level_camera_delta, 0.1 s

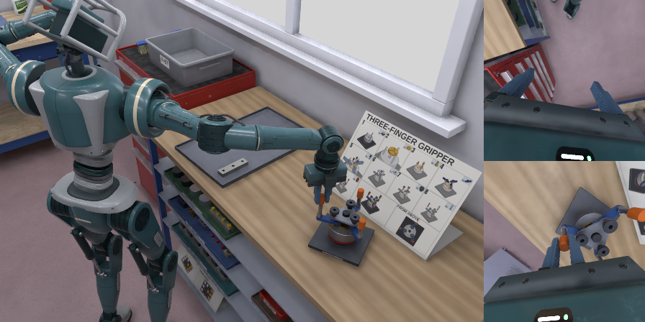R 225 861 966, 0 100 0, 98 0 22, 18. L -632 726 1588, 0 100 0, -99 0 -11, 110. Base. Camera 1023, -1 60 80, 100 1 0

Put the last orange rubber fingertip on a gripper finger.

R500501499500500500496 L500500500
